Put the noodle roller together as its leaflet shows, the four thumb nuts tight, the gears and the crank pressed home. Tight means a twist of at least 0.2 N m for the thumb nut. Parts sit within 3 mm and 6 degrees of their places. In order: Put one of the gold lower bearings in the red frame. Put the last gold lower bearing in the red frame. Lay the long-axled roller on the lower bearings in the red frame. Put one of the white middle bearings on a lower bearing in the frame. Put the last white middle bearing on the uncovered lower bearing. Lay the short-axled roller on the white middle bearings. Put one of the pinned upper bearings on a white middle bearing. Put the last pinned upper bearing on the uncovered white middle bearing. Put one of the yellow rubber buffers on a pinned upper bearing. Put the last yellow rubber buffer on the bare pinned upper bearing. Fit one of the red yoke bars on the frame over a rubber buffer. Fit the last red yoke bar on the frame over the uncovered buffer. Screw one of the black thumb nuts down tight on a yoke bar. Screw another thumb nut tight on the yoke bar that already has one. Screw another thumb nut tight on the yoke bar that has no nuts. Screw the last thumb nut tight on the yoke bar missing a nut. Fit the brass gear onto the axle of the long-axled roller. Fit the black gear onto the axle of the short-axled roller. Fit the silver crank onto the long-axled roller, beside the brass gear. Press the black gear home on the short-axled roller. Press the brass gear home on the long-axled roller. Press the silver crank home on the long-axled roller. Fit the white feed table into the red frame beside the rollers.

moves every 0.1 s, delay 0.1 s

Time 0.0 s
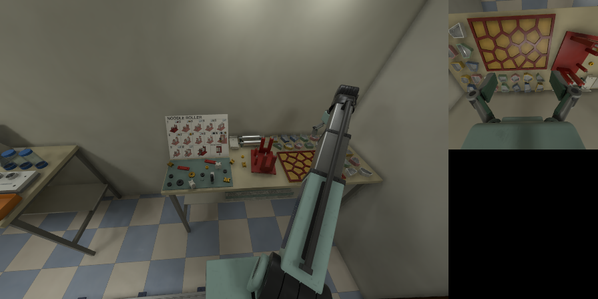C544 R633629409501600500400501493096e621580389

hold
R496500500500501500500
R491501499500503500500
R483503498500506500500
R475505496500509500500
R465506494500513500500
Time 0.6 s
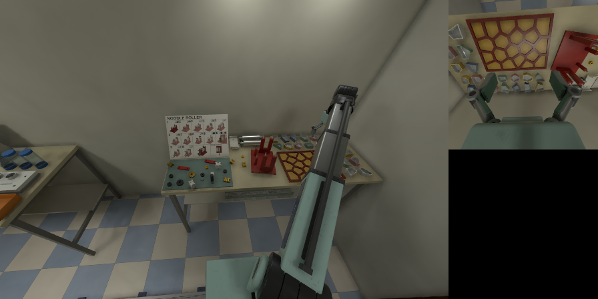C544 R630630409501600500400501496096e617580388

R456507491500516500500
R449507490500519500500
R447508489500520500500
R450508490500519500500
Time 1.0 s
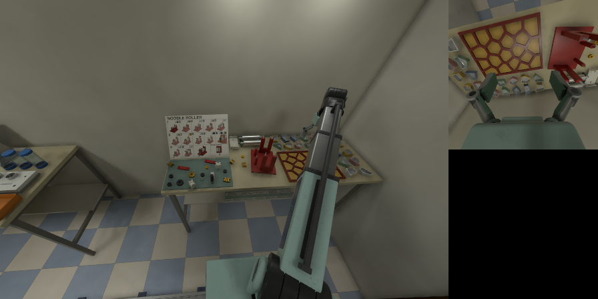C544 R617632407502600500401502513096e604583385

R455507492500517500500
R463506494500514501500
R471505495500510501500
R481504497500507501500
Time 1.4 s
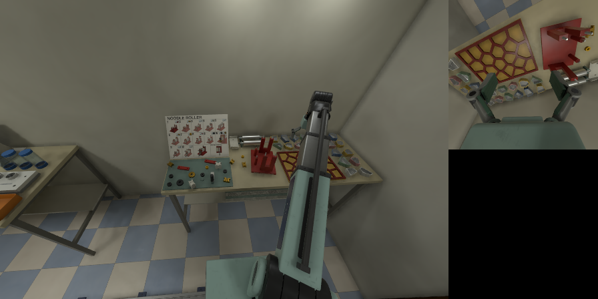C544 R604634404502600500405502530096e595584382

R490502498
hold
hold
hold
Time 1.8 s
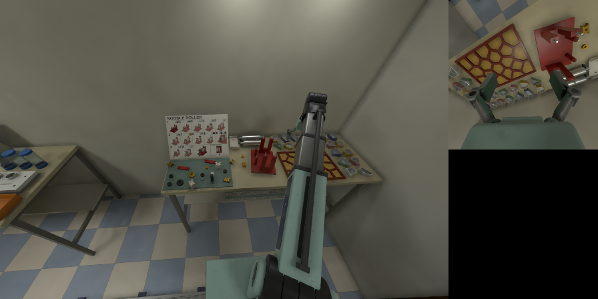C544 R599635403501600499406501535096e591585381

R494501499500502500500
R488502498500505500493
R478504496500509500500
R470507494500513500486
R460509492500517500500
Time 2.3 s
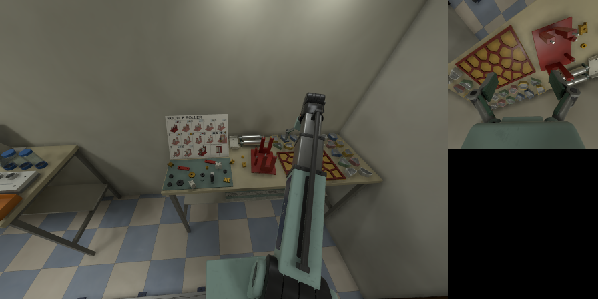C544 R596635403501600499408501539090e589586380

R452511491500521500492
R447512491500523500500
R444512491500524500492
R444512490500524500500
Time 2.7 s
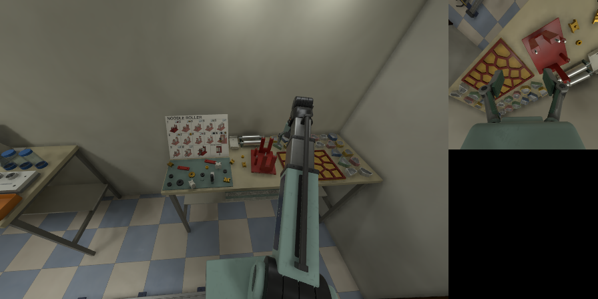C544 R583638400501600499418502557074e577589377

R445512490500524500492
R445512490500524501500
R446512491500524501495
R450511492500522501500
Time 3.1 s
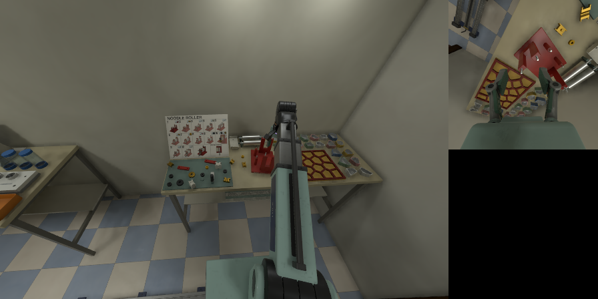C544 R566642397501600499435502576060e562592374

R457509492500519500500
R466507494500515500500
R474506495500511500500
R484504497
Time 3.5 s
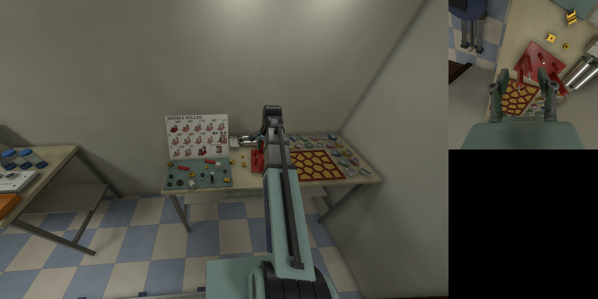C544 R551645395501600499454502589055e550595371

R491502498500503501503
hold
hold
R500500500
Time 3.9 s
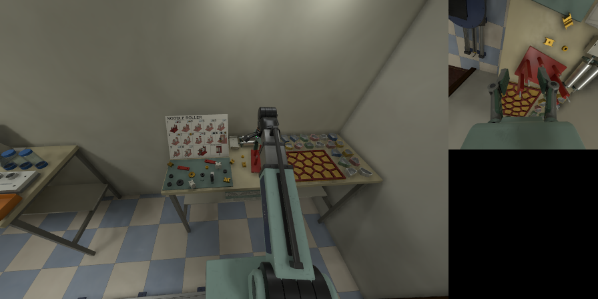C544 R547646394501600499459502591058e546596370

R500500500500500500495
hold
hold
R495502499500502500505
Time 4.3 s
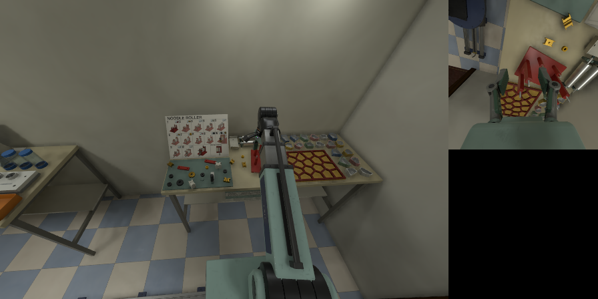C544 R547646394500600499459502591055e546596370

R489504497500504500500
R479508495500508500500
R471512492500511500500
R462516489500514500500
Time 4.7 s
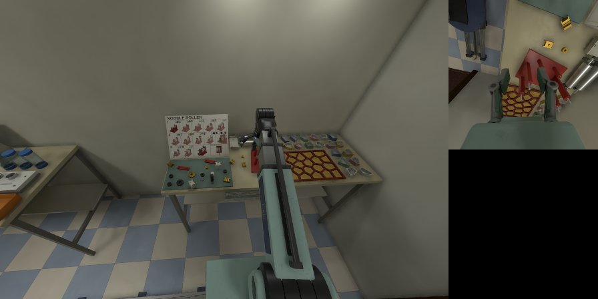C544 R544648393500600498463502593053e544597369

R456519487500517500500
R450520485500518500500
R448521485500519500500
R449524485500519501500
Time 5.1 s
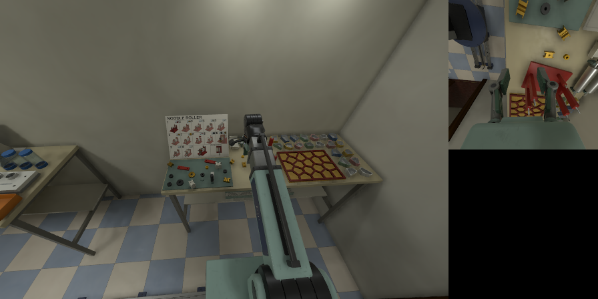C544 R530654389501600498480502598053e534601365

R453528487501518501500
R457535489501517501500
R461539491500516500500
R466539493500514500500
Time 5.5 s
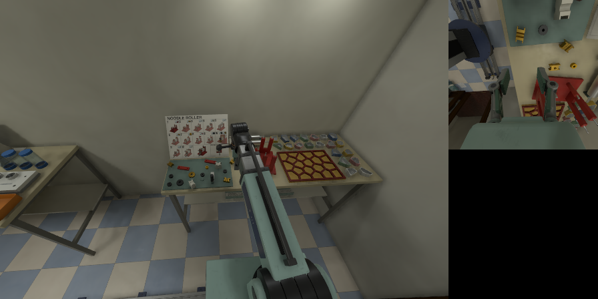C544 R515663385500600499500501600053e522608361

R471535494500512500500
R478528495500509501500
R484522496500507501500
R490514498
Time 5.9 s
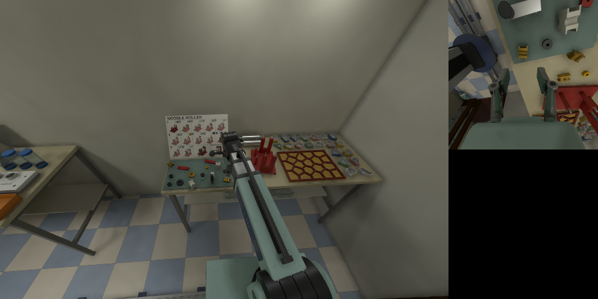C544 R507673383500600499513501599053e513618359

hold
hold
hold
hold
R499509500500501500495
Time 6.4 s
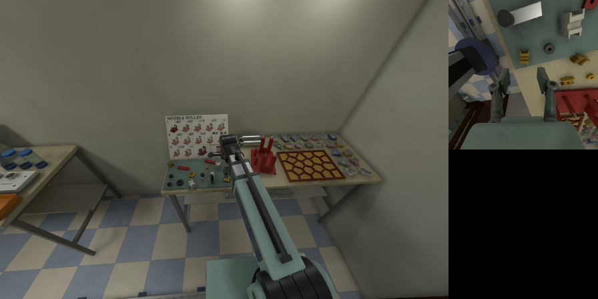C544 R505676383500600499515501599053e512620359

R498519501500502500487
R496533502500504500500
R496542503500504500500
R497544502500504500500
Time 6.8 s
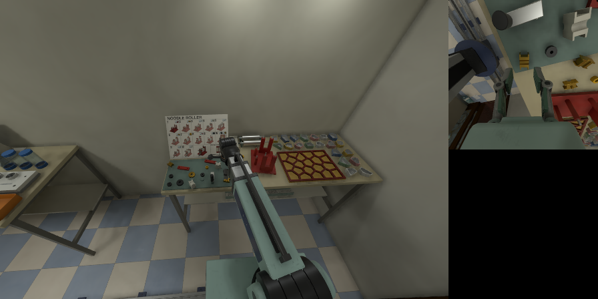C544 R504684383500600499518501598040e511627359

R499540502
R501532500
R501523500
R501514499
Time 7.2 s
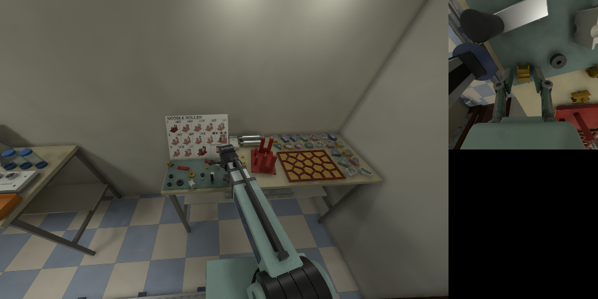C544 R504694384500600499520502598040e511635360

hold
hold
hold
R500501500500500500490
R500501500500500500490
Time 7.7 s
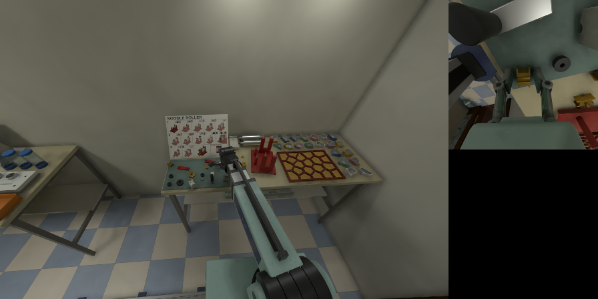C544 R504697384500600499520501598040e511637359

R500501500500500500490
R500502500500500500481
hold
hold
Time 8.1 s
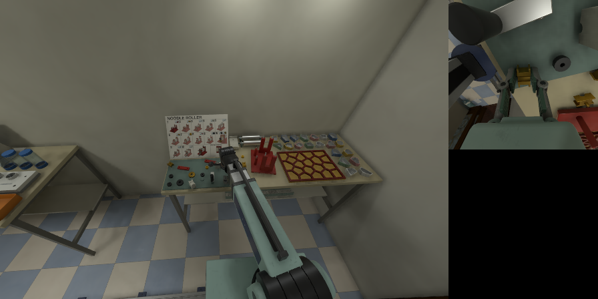C544 R504696384500600499520501598024e511637359

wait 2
R500496500
R499488500
R499476500
R501465501
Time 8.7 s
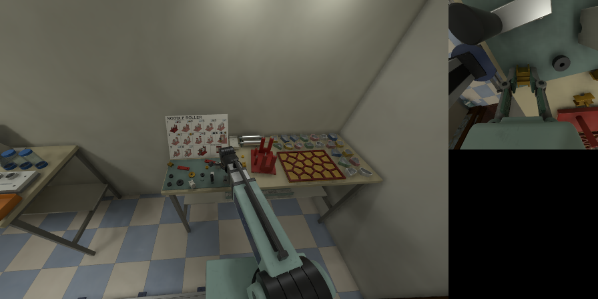C544 R504696383500600499520501598024e511636359

R510459504500499500500
R521456508500498500500
R532456512
R539456514500498500500
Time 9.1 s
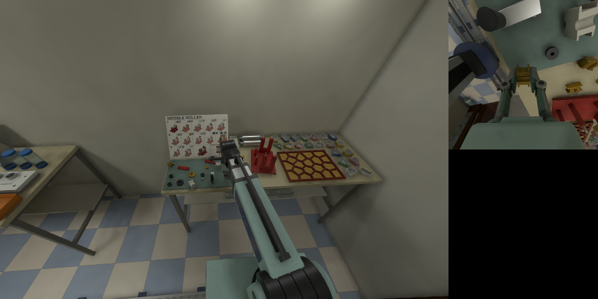C544 R506684384499600499520501598024e513627360

R542456515500498500500
R544456515500497499500
R545458515500497499500
R547461516500497499500
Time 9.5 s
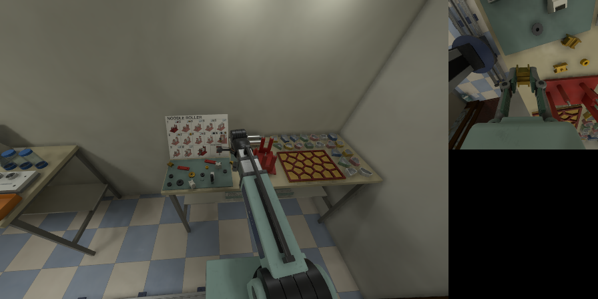C544 R518670389499600499517501598024e523616364

R551466515
R554471515500497500500
R556474515
R557476516500497500500
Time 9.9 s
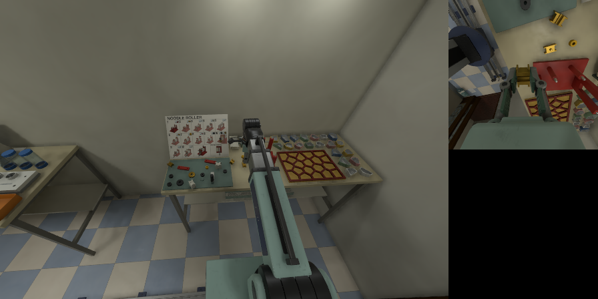C544 R536658394499600499514501599024e539605370

R558477516
R558478516500498499500
R558488515500498499500
R555498515
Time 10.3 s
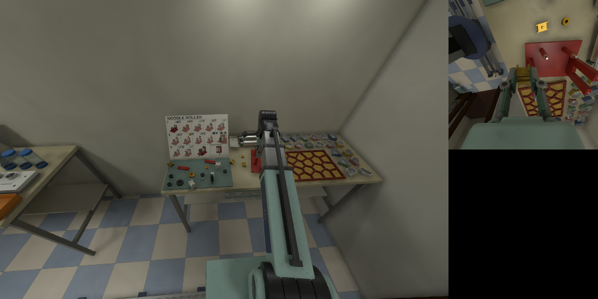C544 R554651399499600499512501599024e554599375

R544510512
R531517509
R517519504
R507519501
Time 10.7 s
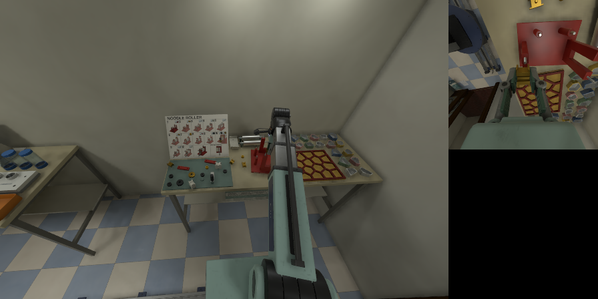C544 R566653403499600499511501599024e562601378

R502515500
R500512500
hold
hold
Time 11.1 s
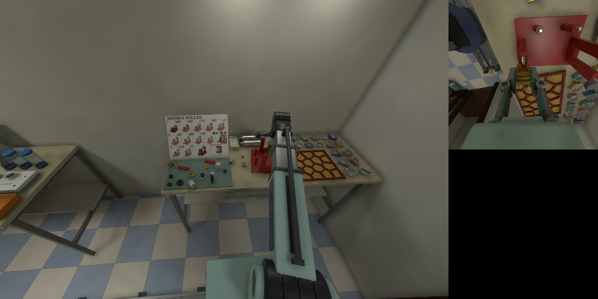C544 R568658403500600499511501599024e564606379

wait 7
R500500500
hold
R500501501499500499500
R501501501
R501503500
